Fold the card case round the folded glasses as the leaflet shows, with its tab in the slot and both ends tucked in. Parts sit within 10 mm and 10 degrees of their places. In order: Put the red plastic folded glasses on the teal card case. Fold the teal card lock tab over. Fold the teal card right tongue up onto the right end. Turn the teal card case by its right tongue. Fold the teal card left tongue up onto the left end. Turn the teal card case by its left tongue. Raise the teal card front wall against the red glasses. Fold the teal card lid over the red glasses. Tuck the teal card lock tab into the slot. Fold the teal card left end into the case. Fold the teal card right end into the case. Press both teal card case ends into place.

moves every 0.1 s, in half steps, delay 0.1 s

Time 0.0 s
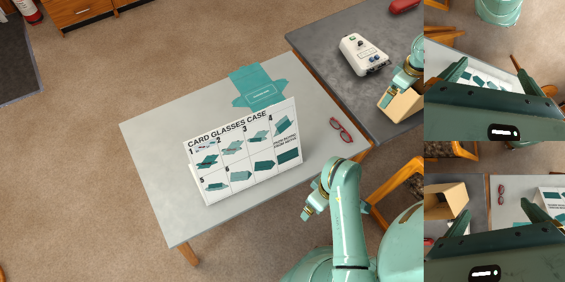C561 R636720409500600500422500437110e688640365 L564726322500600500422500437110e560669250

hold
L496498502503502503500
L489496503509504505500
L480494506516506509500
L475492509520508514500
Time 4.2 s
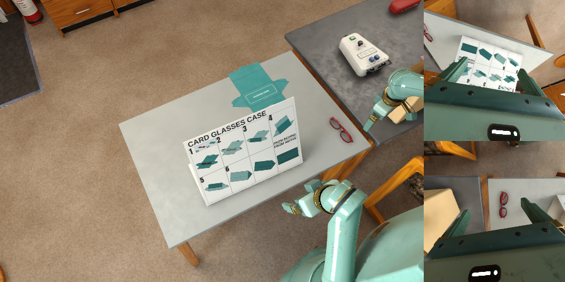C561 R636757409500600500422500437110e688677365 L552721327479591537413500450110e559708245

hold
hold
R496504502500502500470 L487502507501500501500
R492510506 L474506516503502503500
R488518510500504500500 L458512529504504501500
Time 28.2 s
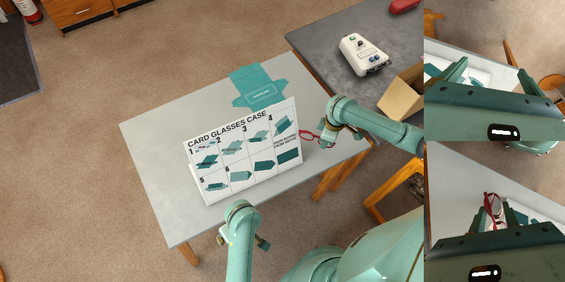C561 R587763391501600501456501410037e653723364 L505752309495600507417500444110e506720237

hold
hold
B500501500
B500506499
B501512497
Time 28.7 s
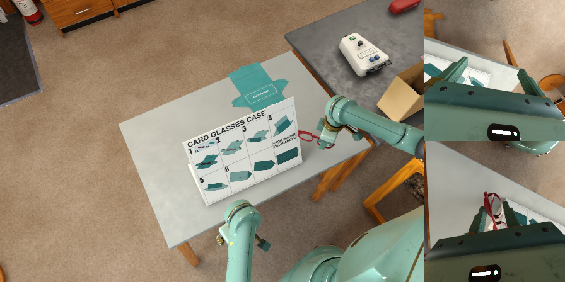C561 R587763390500600501456501410037e652723363 L505752309495600507417500444110e506720236

R497498497 B501518495
B501524494
B501529492
B502535491
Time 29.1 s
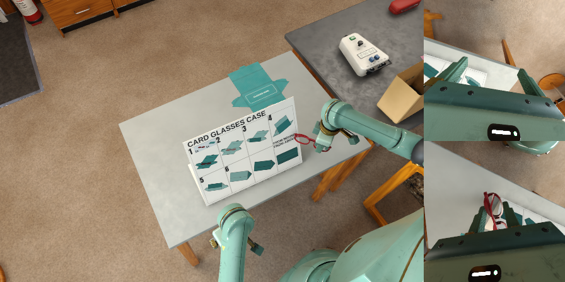C561 R582763386500600500454501411037e645723356 L499752306495600507416500446110e497720232

B502540490
B502544489
B502549488
B503552487
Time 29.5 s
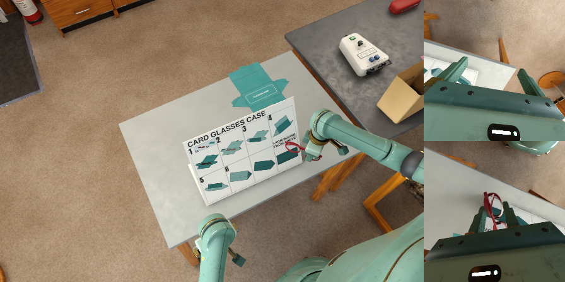C561 R571763376500600501451501413037e633723344 L485752299495600508414500448110e480720225

B503555486
B503557485
B503559485
B503560485
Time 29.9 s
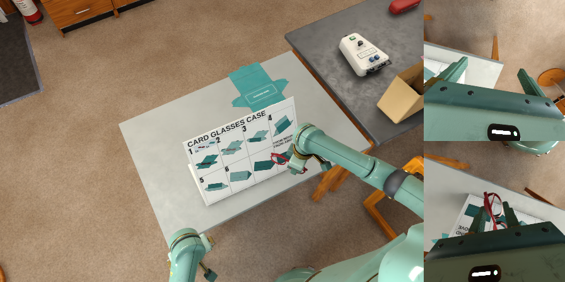C561 R556763363501600501448501415037e616723328 L467752290495600508412500452110e458720216

B503559485
B503560485
B503559485
B503557486
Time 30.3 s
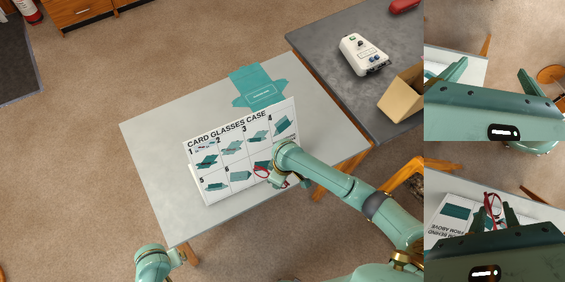C561 R536763349501600501443501418037e597723313 L444752280496600508410500457110e435720208

B503555487
B503551487
B503547488
B502544489
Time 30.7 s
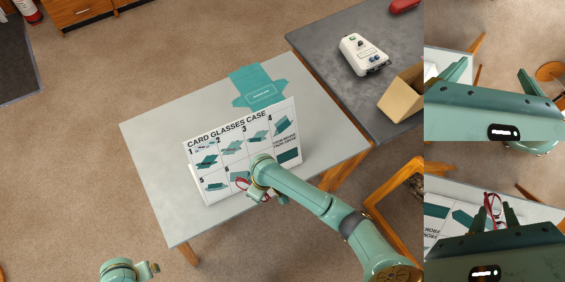C561 R523763340501600501440501420037e580723301 L428752275496600508408500460110e414720202

B502540490
B502534491
B501528493
B501523494
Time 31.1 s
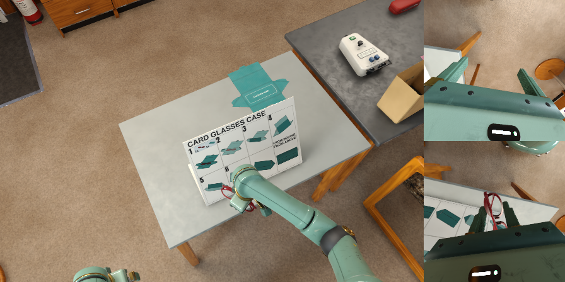C561 R510763332501600501438501422037e569723292 L413753270497600508407500463110e400720199

B501517495
B500511497
hold
B500503498
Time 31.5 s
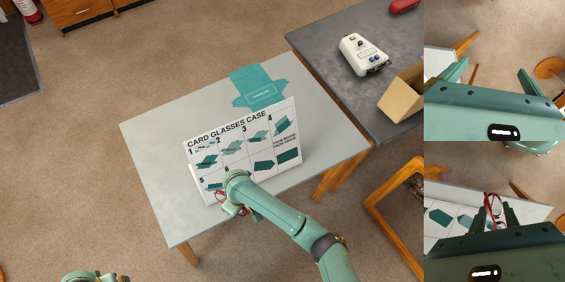C561 R507763330501600501437501422037e565723290 L409752269497600508407500464110e395720197

B500506493
B500510487
B501514481
B501519476
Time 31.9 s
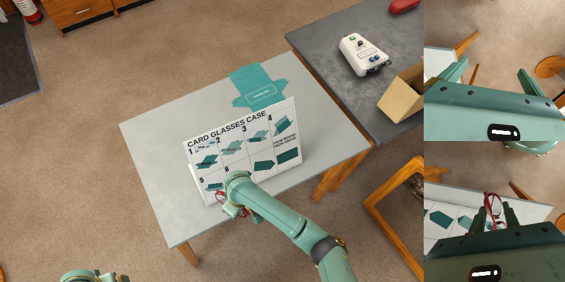C561 R508763328501600500434501425037e564723286 L408752270497600508406500467110e391720200

B501523470
B501527465
B501531460
B501535455
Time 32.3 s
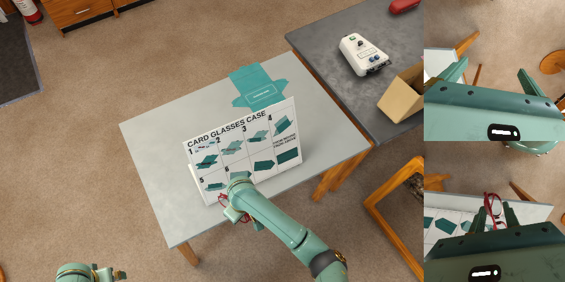C561 R510763324501600500428501431037e561723274 L405752275497600509403500476110e380720207

B501539451
B502542447
B503545443
B503548439
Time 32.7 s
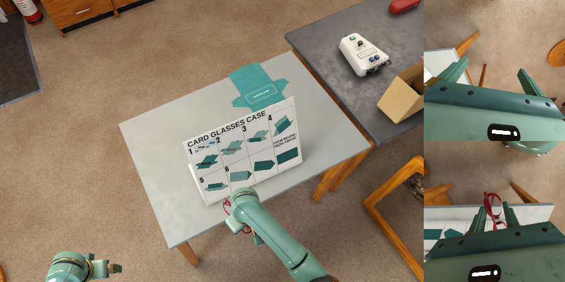C561 R511763315501600500418501442037e555723258 L401752282499600509400500491110e365720220

B503551435
B503553432
B503555430
B504557428
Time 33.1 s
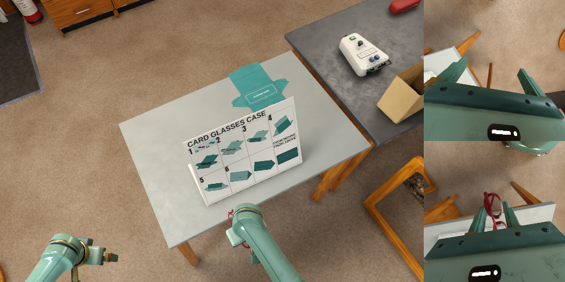C561 R512763303501600500408501460037e542723238 L397752294501600509401500511110e349720241

B504558426
B504559425
B504559424
B504560423
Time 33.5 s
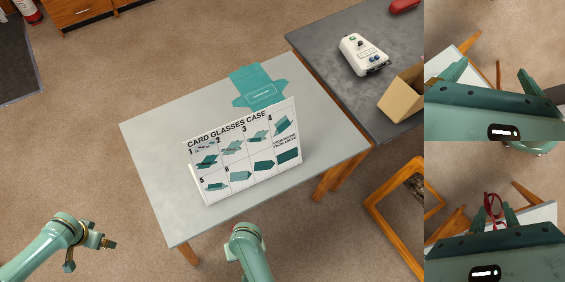C561 R509763290501600500402501482037e524723220 L395752307503600509406500533110e337720266

B504561423
B504560424
B504559424
B504558426
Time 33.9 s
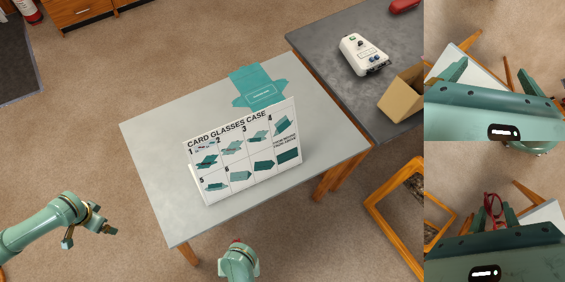C561 R504762278501600500400501505037e502723206 L397752321505600508416500554110e330720295

B504558427
B504556429
B503553432
B503552434
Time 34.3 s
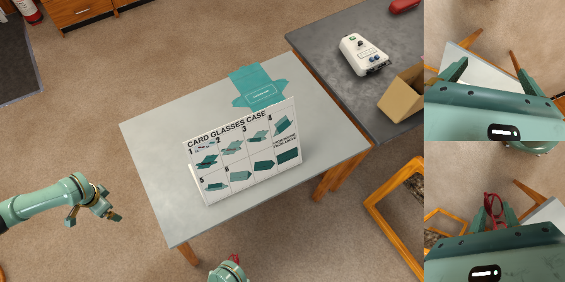C561 R496762268501600500404501527037e479723198 L401752333506600506430500571110e330720322

B503549437
B502546442
B502543446
B502540449
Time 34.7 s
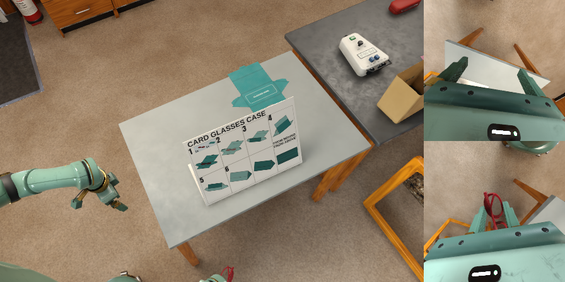C561 R487763260501600500411501546037e459723195 L408752344507600505446500584110e335720344

B502536453
B501532459
B501529464
B501525469
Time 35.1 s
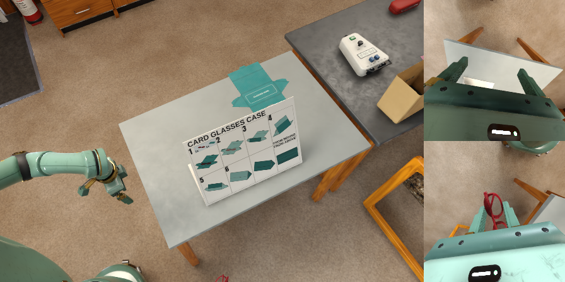C561 R482763257501600499417501556037e444723196 L412752349508600504456500590110e341720359

B500520474
B500516479
B500512485
B500507491
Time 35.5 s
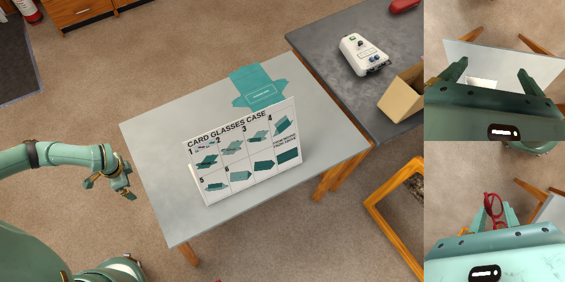C561 R478763255501600499422501562037e437723197 L416752352508600504463500593110e345720367

B500503496
B500503499
B500507501
B500512501
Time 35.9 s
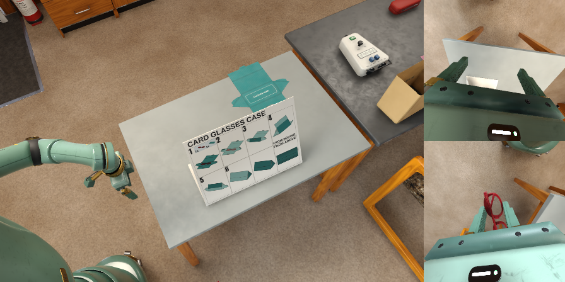C561 R477763255500600500422501563037e436723198 L416752353508600504464500593110e344720369

B500517500
B500523500
B500528500
B500531500
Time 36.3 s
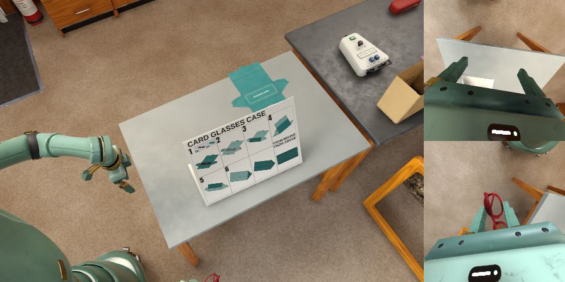C561 R473763263500600500422501563037e431723207 L412752360508600504464500593110e340720377

B500536500
B500540501
B500544501
B500547500
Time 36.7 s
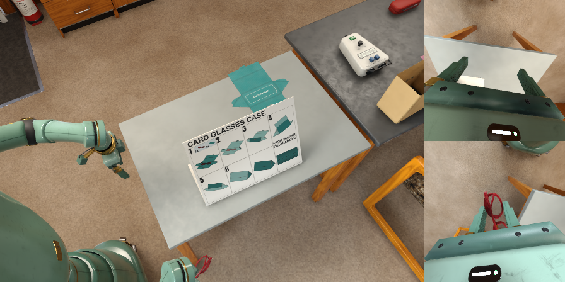C561 R465763280500600499422501563037e424723222 L403752378508600504464500593110e332720393

B500550500
B500553500
B500556500
B500557501
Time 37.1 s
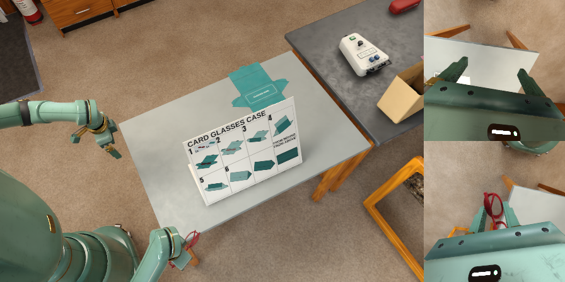C561 R454763301500600499422501563037e414723243 L393752398508600504464500593110e322720413

B500559501
B500560500
B500560500
B500560500
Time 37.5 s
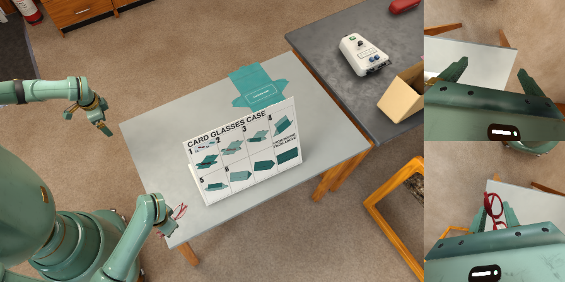C561 R444763321500600499422501563037e402723267 L383752419508600503464500593110e310720437

B500560500
B500559501
B500557501
B500555500
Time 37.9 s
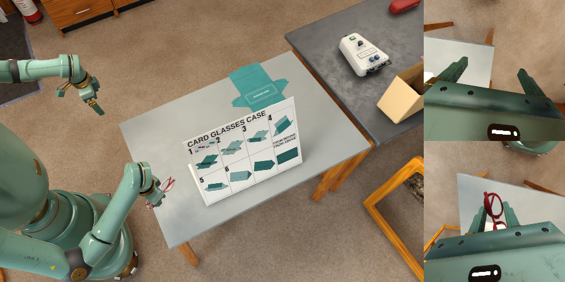C561 R431763348501600499422501563037e391723290 L370752445508600503464500593110e299720460

B500554500
B500551500
B500548500
B500544500
